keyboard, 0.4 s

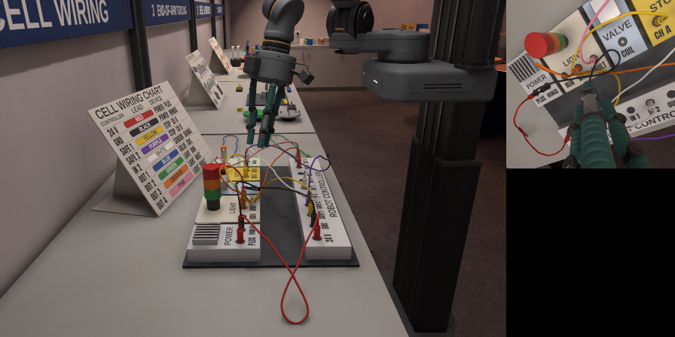R 9 284 881, -19 96 -20, -18 16 97, 28. Base. Camera 475, -1 37 93, 100 2 0

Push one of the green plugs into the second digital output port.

> d13 r2 w66 i3 e14 l8
